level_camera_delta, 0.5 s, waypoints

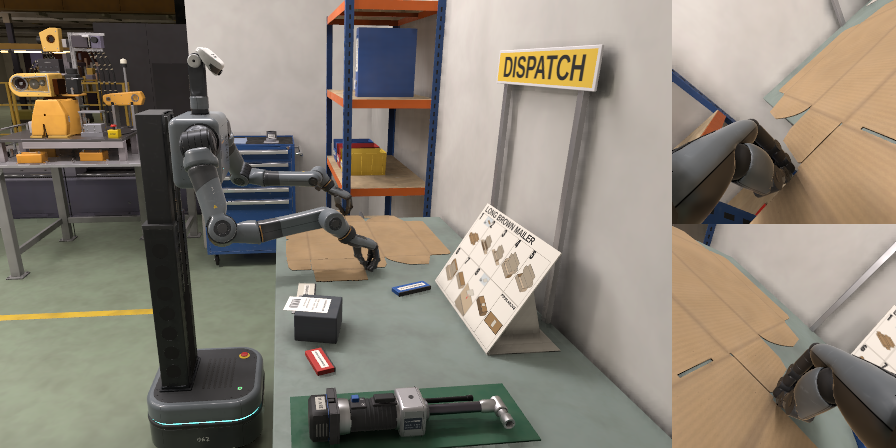R 114 656 1526, 14 99 3, 95 -14 27, 0, tips 15 45 122, 24 51 124, 6 50 124, -13 52 121. L 48 663 2163, 14 99 -1, -99 14 7, 0, tips 15 -45 122, 24 -51 125, 6 -50 124, -13 -52 121. Base. Camera 1522, 0 31 95, 100 -1 0

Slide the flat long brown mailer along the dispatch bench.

R415502494500500501500t506525487i499482491m500492496r500500500 L416500493500500500500t505474486i499518491m500509496r500500500 B500500500
